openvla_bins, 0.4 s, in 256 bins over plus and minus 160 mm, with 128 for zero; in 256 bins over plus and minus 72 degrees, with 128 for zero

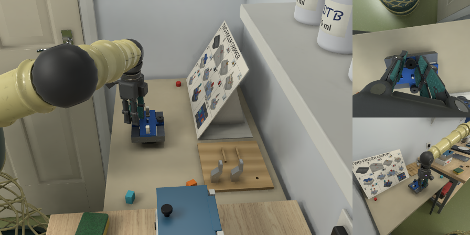R -141 -5 1300, 0 82 57, 33 -54 77, 30. Camera 774, 0 -82 -57

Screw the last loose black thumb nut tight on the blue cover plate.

129 129 128 128 62 82 69
